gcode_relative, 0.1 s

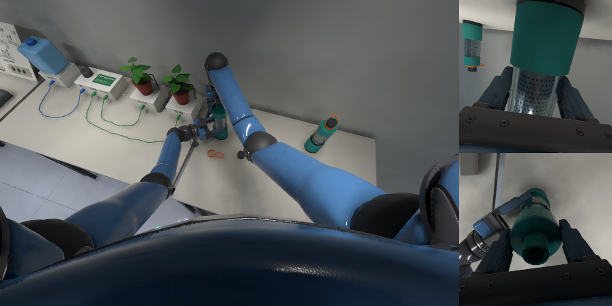R 631 0 208, 0 0 -100, 7 -100 0, 68. L 629 4 96, 37 -90 -21, 92 38 0, 66. Base. Camera 93 -5 850, 44 -3 -90, -7 -100 0

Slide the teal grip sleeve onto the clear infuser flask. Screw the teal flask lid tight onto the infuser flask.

T1 G91 G1 X0.3 Y0.3 Z-1.1 A0.0 B0.0 C0.0 S57.9
T2 G91 G1 X0.0 Y0.0 Z0.0 A0.0 B0.0 C0.0 S55.6
